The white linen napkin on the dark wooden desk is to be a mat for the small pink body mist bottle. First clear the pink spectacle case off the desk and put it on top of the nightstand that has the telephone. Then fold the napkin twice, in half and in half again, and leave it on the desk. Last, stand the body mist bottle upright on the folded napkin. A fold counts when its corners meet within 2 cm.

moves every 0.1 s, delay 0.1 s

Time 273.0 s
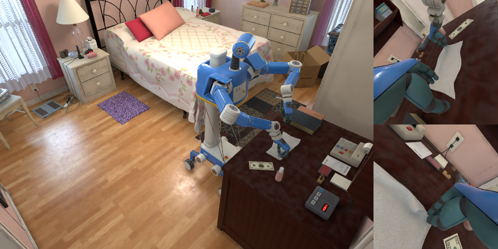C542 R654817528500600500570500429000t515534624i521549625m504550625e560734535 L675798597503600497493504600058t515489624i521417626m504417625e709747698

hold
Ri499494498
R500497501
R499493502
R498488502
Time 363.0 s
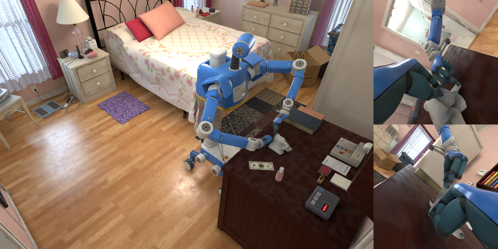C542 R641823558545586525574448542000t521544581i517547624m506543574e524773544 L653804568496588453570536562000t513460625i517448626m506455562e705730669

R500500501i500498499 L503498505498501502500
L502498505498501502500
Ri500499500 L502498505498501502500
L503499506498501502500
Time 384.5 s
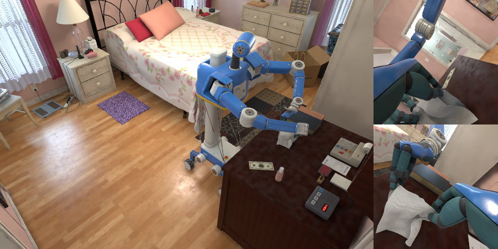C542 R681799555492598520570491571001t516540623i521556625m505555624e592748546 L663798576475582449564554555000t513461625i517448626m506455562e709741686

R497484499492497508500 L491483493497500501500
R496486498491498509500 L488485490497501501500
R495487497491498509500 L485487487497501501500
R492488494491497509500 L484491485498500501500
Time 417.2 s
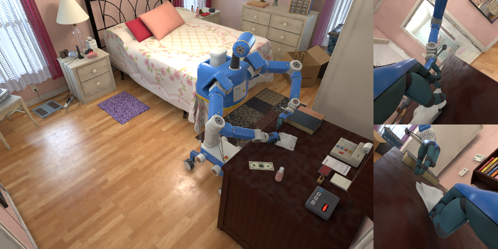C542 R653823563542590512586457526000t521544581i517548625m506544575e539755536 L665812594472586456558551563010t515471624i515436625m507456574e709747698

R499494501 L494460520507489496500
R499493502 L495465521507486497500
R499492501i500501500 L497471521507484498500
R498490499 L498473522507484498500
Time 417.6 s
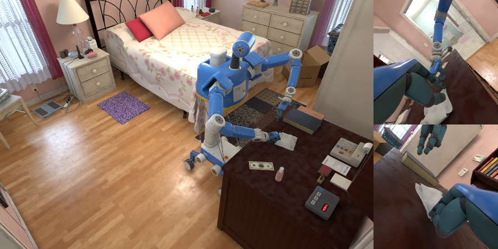C542 R653821563542590512586457526000t521544581i517547624m506544575e540753536 L663799601483590461551542575010t515471624i515436625m507456574e707727706

R496487497 L498476521506485498500
R495482495i500499500e489500502 L498478519506486498500
R493474492i500498500e486495502 L498483514505490498500
R492469490i500499500e484491502 L499488510503493499500
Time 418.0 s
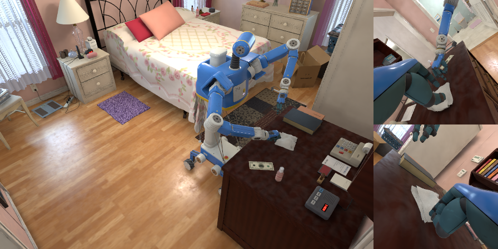C542 R652815561542590512586457526000t521544581i517548624m506544575e537752536 L663788610494594467532533589010t515471624i515436625m507456574e700708712

R492470490i500501500e485491502 L500494505
R494473491e488492502
R495480494
R497486496
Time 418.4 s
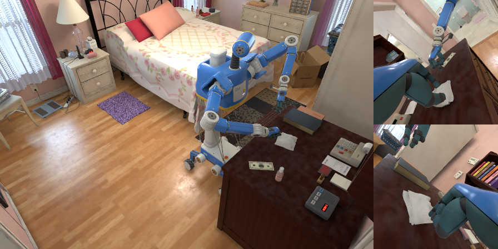C542 R649804557542590512586457526000t521544580i518546624m506544575e530748537 L663786612496595468528532591010t515471624i515436625m507456574e697703714

R498493499i500502501
hold
hold
hold
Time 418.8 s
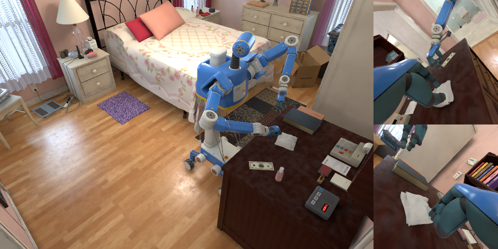C542 R648802556542590512586457526000t521544580i518548624m506544575e529747537 L663787612496595468528531591010t515471624i515436625m507456574e697703713

Lt500501501i500498501m500500501
Lt500510502i500487502m499500511
Lt500524502i502473502m498486535
Lt500535499i502468499m497463546
Lt500532497i505472497m498443538
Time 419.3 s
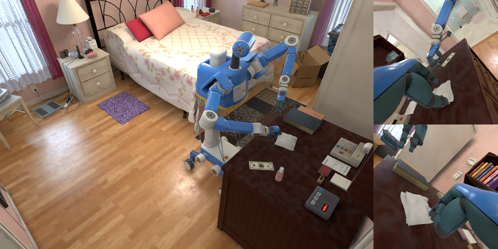C542 R648802556542590512586457526000t521544580i518548625m506544575e529747537 L663787612496595468528531591026t515480626i515423628m506456588e697703713

Li505483496m500457517
Li504492498m500471503
Lm500487499
hold
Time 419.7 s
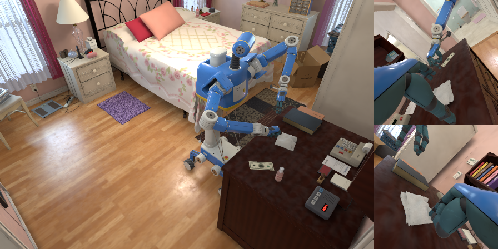C542 R648802556542590512586457526000t521544580i518548625m506544575e529747537 L663787612496595468528531591096t515511623i521395624m504401626e697703713

Lt500494501i500505501m500503499
R501501502 L501500498501497500500t500484501i500516501m500512500
R504505503 L503501493502495501500m500512500
R508510506 L506504486503491502500t500488500i500512500m500513500
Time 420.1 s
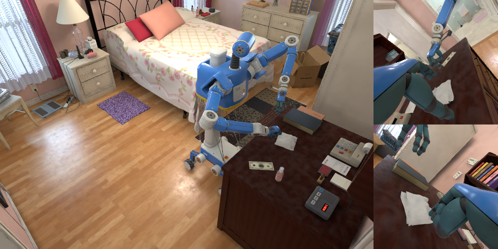C542 R648803556542590512586457526000t521544580i518548625m506544575e529747537 L663787611496595469526531592083t515502625i521405626m504402625e697703713

R511515508 L510506481504487503500t500488500i500512500m500512500
R514518510 L512507478505484504500t500487500i500513500m500512500
R516521512 L513507476506483504500t500494500i500506500m500512500
R515520511 L513507475506483504500t500496500i500505500m500505500e499491459
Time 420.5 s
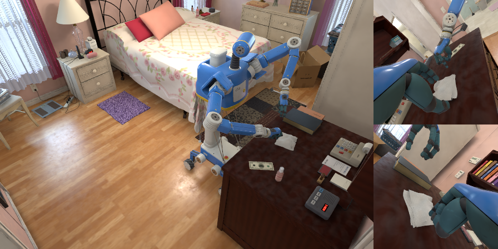C542 R654810559542590512586457526000t521544580i518548625m506544575e535749536 L668790603497597475507525596053t515487624i521420625m504417625e698701703

R511517510 L513507475505483504500t500502500i500501500m500501500e497492460
R507513507500500500500 L513508475505483504500t500497500i500504500m500499500
R504509505 L513508475505483504500t500499500i500501500m500502500
R502508503 L513507475506482504500t500496500i500503500m500502500
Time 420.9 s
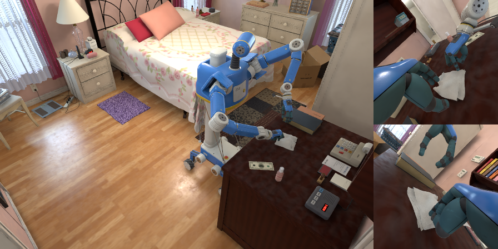C542 R658817563542590512586456526000t521544580i518548625m506544575e544748535 L674794593496598482482517597049t515485624i521423625m504420625e697698686

R501507502 L513508475506482504500t500498500i500499500m500502500
R500507502 L513508476506483504500t500495500i500502500e486494461
R500505502 L514508476505483504500t500499500i500499500m500501500e487498464
R500503502 L514507475505483504500t500501500e489503467
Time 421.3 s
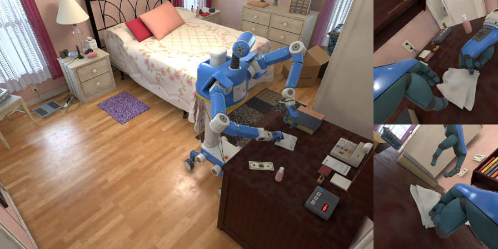C542 R659820563542590512586457526000t521544580i518548625m506544575e546751535 L679798583493599490458507591043t515482624i521424625m504423625e693696671

R500503502 L514508476505483504500t500502500e493510470
R500503502 L514508476505483504500e494513472
R500502501 L514508476505483504500e497517475
L512508479505484504500e500521478
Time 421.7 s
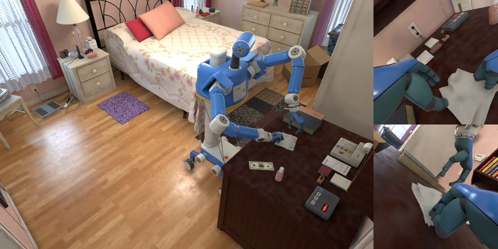C542 R659822563542590512586456526000t521544580i518548625m506544575e546753535 L685802572489599495437497578045t515483624i521424625m504423625e689698658

R499500502 L510509483505485504500e500520481
Ri499500500 L507513488504489503500
L505517492
L503520496
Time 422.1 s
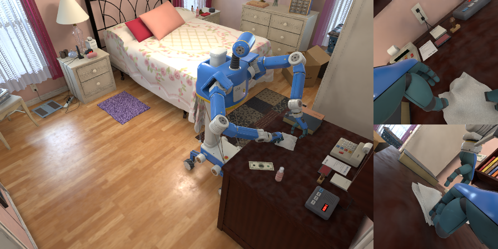C542 R659822563542590512586456526000t521544580i517548625m506544575e545754535 L688807565484599499425488565045t515483624i521424625m504423625e689706650

L501522499
L500518501
L499515502
L500512501e499508494
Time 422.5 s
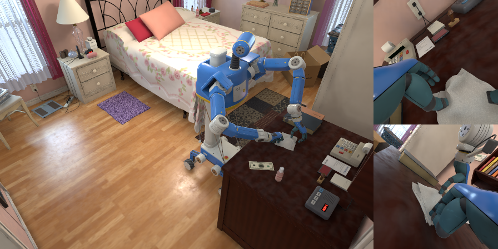C542 R659822563542590512586456526000t521544580i517548625m506544575e545754535 L689815564485599499425489565045t515483624i521424625m504423625e689712647

L500512501
Ri500499500 L500511501
L500510501
L500506501
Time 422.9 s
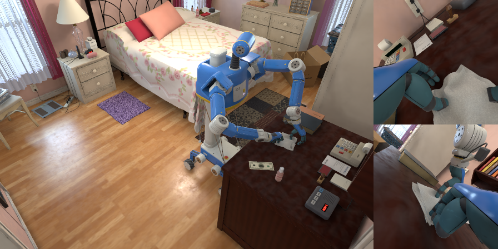C542 R659822563542590512586456526000t521544580i517549625m506544575e545754535 L689820564485599499425489565045t515483624i521424625m504423625e689716645

Ri500498499
hold
hold
Ri500498500 Lm500499501
Ri500497499 Lt500495500i500505500m500504501
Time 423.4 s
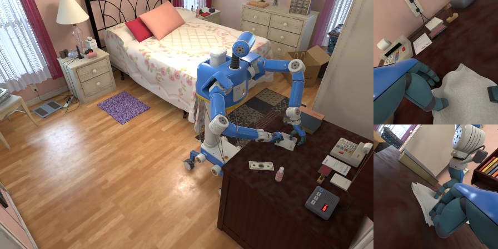C542 R659822563542590512586456526000t521544580i517548624m506544575e545754535 L689821564485599499425489565045t515483624i521424625m504424625e689717644

Ri500499500 L499500502
L498501503t500495500i500505500m500505500
Lt500495500i500505500m500505500
L497501503t500496500i500505500m500505500
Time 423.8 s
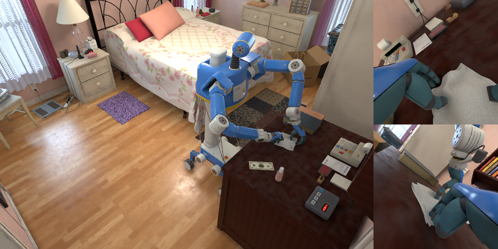C542 R659822563542590512586456526000t521544580i517547624m506544575e545754535 L689821564485599499425489565035t515479625i521429625m504428625e689717644

L497500504t500495500i500505500m500504500
Ri500501500 Lt500495500i500505500m500504500
L498500503t500495500i500505500m500504501
L498500503t500495500i500505500m500504501
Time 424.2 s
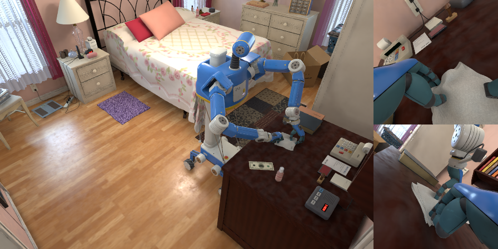C542 R659822563542590512586456526000t521544580i517546624m506544575e545754535 L688822565485599499425489565024t515473625i521435626m504433625e689717644

Ri499502501 L498500503t500495500i500506500m500504501
L498500503t500495500i500506500m500505500
Ri499503501 L497500503t500495500i500506500m500505500
L497500503t500494500i500506500m500505500
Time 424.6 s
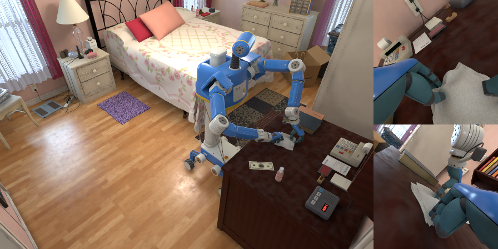C542 R659822563542590512586456526000t521544580i517547624m506544575e545754535 L687822566485599499425489565013t515468625i521441626m504439625e690716645

Lt500494500i500507500m500505500
L498500503t500494499i500507499m500505500
Lt500493499i500509498m500506500
Lt500497499m500506500
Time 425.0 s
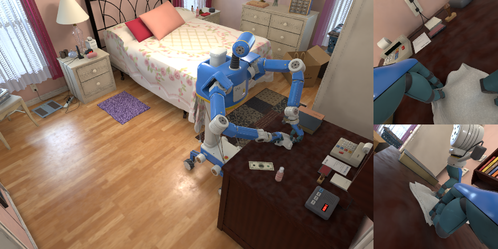C542 R658822563542590512586456526000t521544580i517548625m506544575e545754535 L686822566485599499425489565005t515465625i522447626m504443626e690716645

Lt500497499m500506499
Li499502499m500507499
Li499503499m500505499
Lt500489497i499506498m501503498
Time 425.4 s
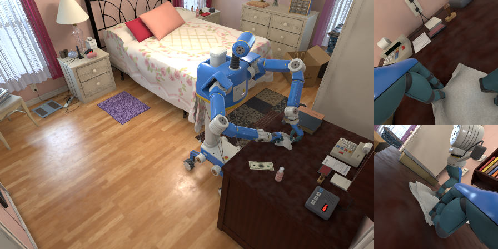C542 R658822563542590512586456526000t521544580i517548625m506544575e545754535 L686822567485599499425489565002t515466625i522450626m504448626e690716645

Lt501484495i499511496m501504497
L500499501499499500500t501480493i498513494m501505496
L500495501498498501500t501480493i498512495
L500492500498497503500m500506497
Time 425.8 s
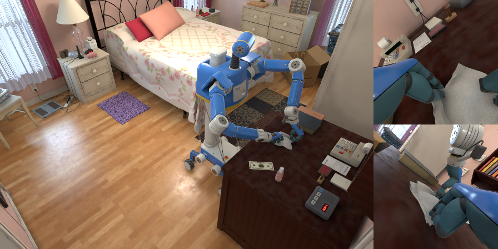C542 R658822563542590512586456526000t521544580i517548625m506544575e545754535 L686821567485599498424489564000t515464625i521451625m504449625e690716645

L500489500497497503500e501494505
Ri499500500 L500487500496496503500
L500486501496496503500
L500486501497496503500
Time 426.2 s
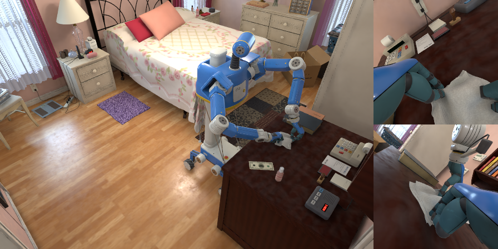C542 R659822563542590512586456526000t521544580i517548625m506544575e545754535 L686817566481598493421489561000t515464625i522451625m504449625e691714647

L500487501497496503500
Ri500499500 L499488501497496504500
L498488500496496504500
L498489500497496504500
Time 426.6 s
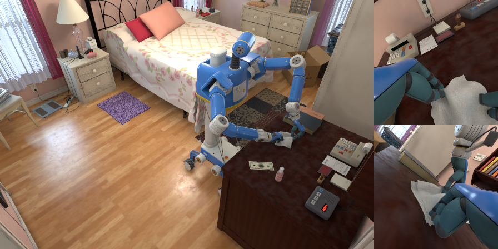C542 R659822563542590512586456526000t521544580i517548625m506544575e545754535 L686812566476596488419487557000t515464625i522451625m504449625e692712651

L498490501497496503500
L497490501497496503500
L497490501497496503500
L497489501497496504500e500495503
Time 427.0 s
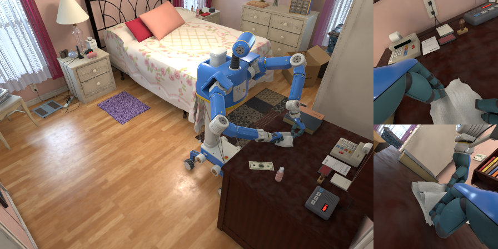C542 R659822563542590512586456526000t521544580i517548625m506544575e545754535 L685809565473595482416486553000t515464625i522451625m504449625e693711653

L497490501497496504500
L497490500497497503500
L497491500498497503500
L498492501498497503500
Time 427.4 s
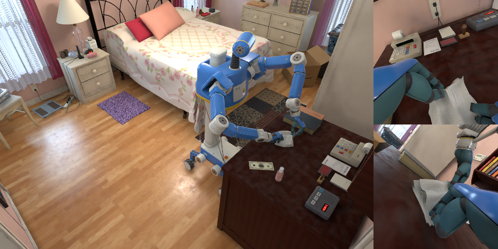C542 R659822563542590512586456526000t521544580i517548625m506544575e545754535 L683805565469592477414484549000t515464625i522451625m504449625e693709655

L499495501
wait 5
L500499502
hold
hold
Ri500499499 L500498501
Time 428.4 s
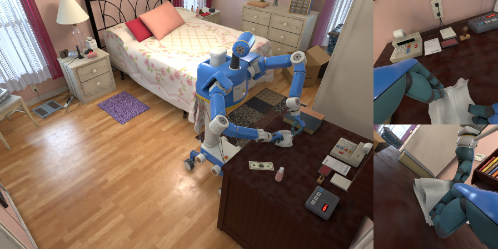C542 R659822563542590512586456526000t521544580i517548625m506544575e545754535 L683804565468591475414483547000t515464625i522451625m504449625e694709656

hold
L500498501499500500500
Ri500496499 L499498501498500500500
L498498502496500500500
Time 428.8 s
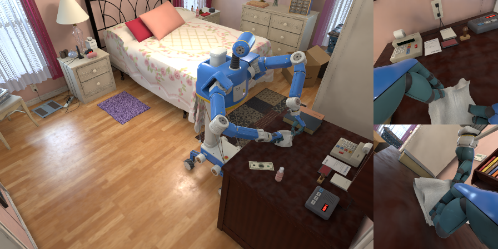C542 R659822563542590512586456526000t521544580i517548624m506544575e545754535 L683803565468591475414483548000t515464625i522451625m504449625e694709657

L498497502495500500500
Ri500499499 L499497502495500500500
L498497501495501500500
Ri500501500 L498497501495501500500
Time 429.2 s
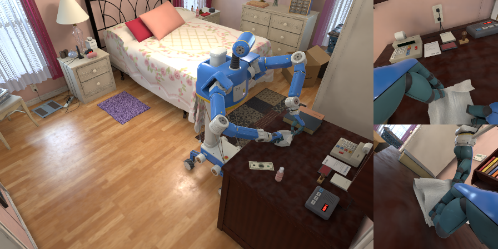C542 R659822563542590512586456526000t521544580i518546624m506544575e545754535 L682803565468589469414486549000t515464625i522451625m504449625e696710659

L498497501495500500500
L498497502495500500500
Ri500498499 L498498502495501500500
Ri500497499 L499497501495501500500
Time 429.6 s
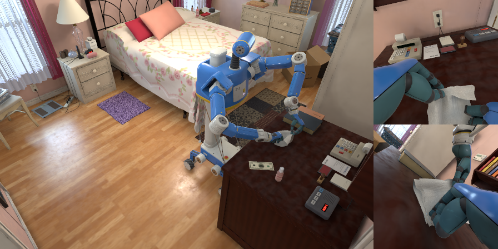C542 R659822563542590512586456526000t521544580i517547624m506544575e545754535 L681802565468587463414490550000t515464625i522451625m504449625e698712661

Ri501496498 L498497501495500500500
Ri501496498 L498497502495500500500
Ri501495498 L498497502495501500500
Ri501496498 L498497502495501500500
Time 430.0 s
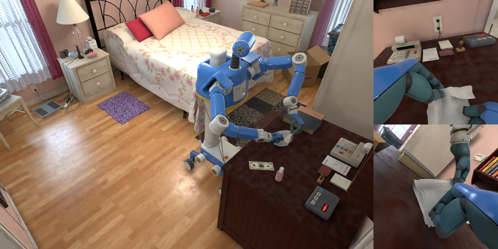C542 R659822563542590512586456526000t521544580i518544622m506544575e545754535 L681801565467584457415493551000t515464625i522451625m504449625e700715664

Ri501495498 L498497501495501500500e503506504
L498498501495500500500
Ri500496498 L498497501495500500500
L498497501495500500500
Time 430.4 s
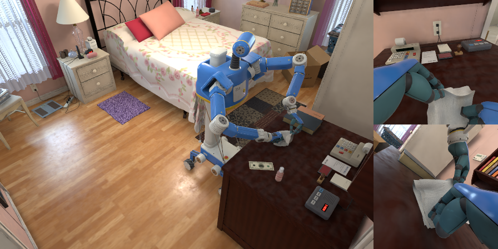C542 R659822563542590512586456526000t521544580i519541621m506544575e545754535 L680800565467581452415497553000t515464625i522451625m504450625e702718667

L498497501495501500500
L498497501495501500500
L498497501495501500500
Ri500498499 L498498501495500500500
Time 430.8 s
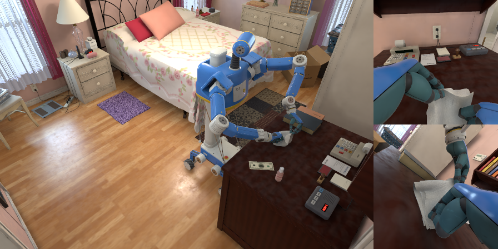C542 R659822563542590512586456526000t521544580i519539620m506544575e545754535 L679800564467578447416500554000t515464625i522451625m504450625e704722669

L498498501495500500500
L498497501495500500500e505516508
L498497502495501500500e505518509
L498497502494501500500
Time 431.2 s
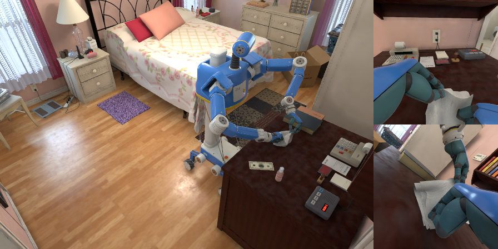C542 R659822563542590512586456526000t521544580i519539620m506544575e545754535 L679799564467574442416504554000t515464625i522451625m504450625e705726672

L498497501494501500500e504516508
Ri500498499 L498497501495500500500e503518507
L498498501495500500500e503518508
L498498501495501500500e503519509
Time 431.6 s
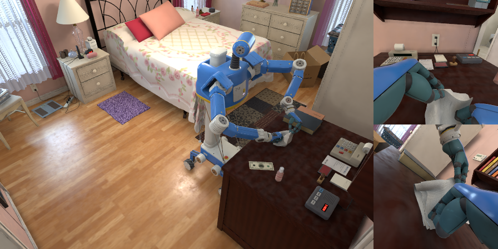C542 R659822563542590512586456526000t521544580i519539620m506544575e545754535 L678798564466570437416508554000t515464625i522451625m504450625e707733676

L498497501495501500500
L498497501496500500500e502515506
hold
hold
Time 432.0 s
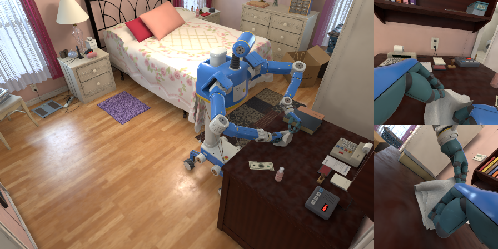C542 R659822563542590512586456526000t521544580i519539620m506544575e545754535 L677797564466566433417511554000t515464625i522451625m504450625e708740679

hold
hold
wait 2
L501500500502500499500
L502501500504500498500
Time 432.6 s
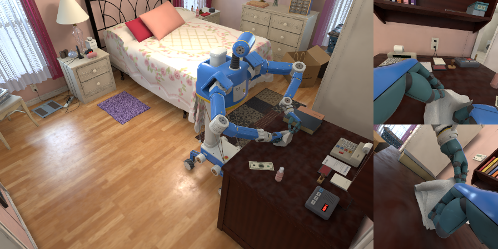C542 R659822563542590512586456526000t521544580i519539620m506544575e545754535 L677798564466566433416511554000t515464625i522451625m504450625e708741679

L502503500506500498500
L502504500507500498500
L503504500507500497500
L503503500507500497500
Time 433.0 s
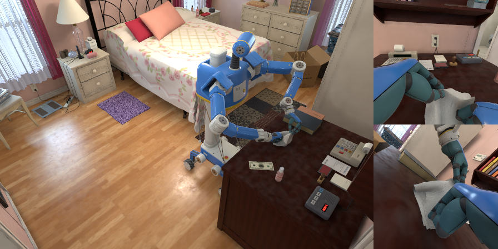C542 R659822563542590512586456526000t521544580i519539620m506544575e545754535 L678799564467570437417510554000t515464625i522451625m504450625e707737677

L503503501507500498500
Ri500499500 L503503501508500498500
L503504500508500498500
L502503499507500497500e495487487
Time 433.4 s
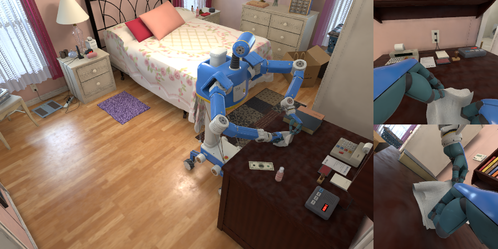C542 R659822563542590512586457526000t521544580i519539620m506544575e545754535 L680802564470578446417507555000t515464625i522451625m504450625e706733673

L502504500507500497500
Ri500500499 L503503500507500498500
L503504500507500498500
Ri500501500 L503504500507500498500
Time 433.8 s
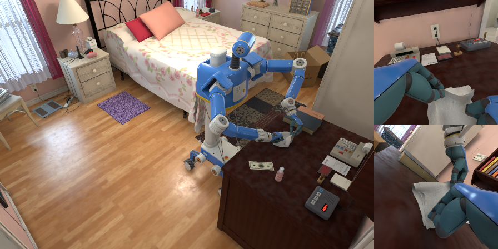C542 R659822563542590512586456526000t521544580i519539621m506544575e545754535 L681804564473585454417504556000t515464625i522451625m504450625e705728669

L503504501507500498500
L503503500507500498500
Ri500499500 L502503500507500497500
L503503500507500497500
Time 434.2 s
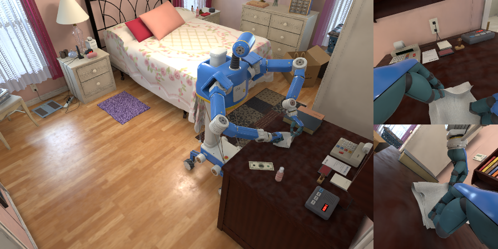C542 R659822563542590512586457526000t521544580i519540620m506544575e545754535 L683806564475589463417501556000t515464625i522451625m504450625e703725665

L502504500507500498500e493492487
L503505501507500498500e493493487
L503505500506501498500e494495489
L504506500505502498500
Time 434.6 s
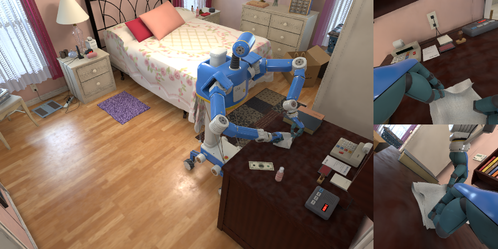C542 R659822563542590512586457526000t521544580i519539621m506544575e545754535 L684808564478593470417498556000t515464625i522451625m504450625e700722660

L503506500505502498500
L503506500505502498500
Ri500501500 L503507501505503498500
L503507501504503498500
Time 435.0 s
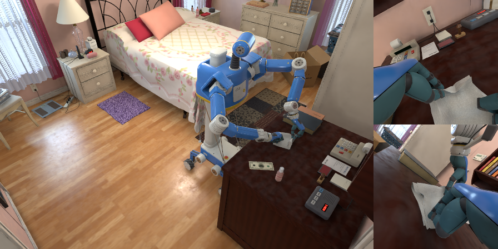C542 R659822563542590512586457526000t521544580i519539621m506544575e545754535 L685812564480596479419496558000t515464625i522451625m504450625e698721657

L502507500504503498500
L503507500505502498500
Ri500499500 L503507500505502498500
L503507500505502498500
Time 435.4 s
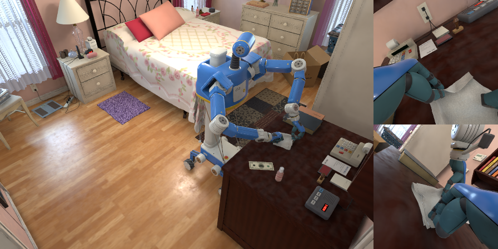C542 R659822563542590512586457526000t521544580i519540621m506544575e545754535 L687815564482597486421494561000t515464625i522451625m504450625e697722654

L503507500504503498500
L503506500504503498500
L502506501504502498500
L502506501504502498500e495502491
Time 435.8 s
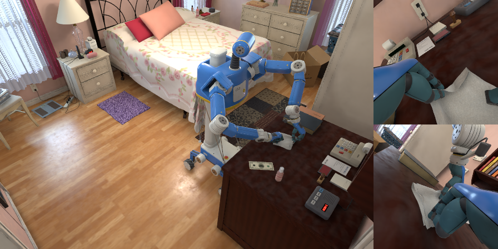C542 R659822563542590512586456526000t521544580i519540621m506544575e545754535 L688818564485599493423492564000t515464625i522451625m504450625e696723651

Le496499494
hold
hold
L501499501
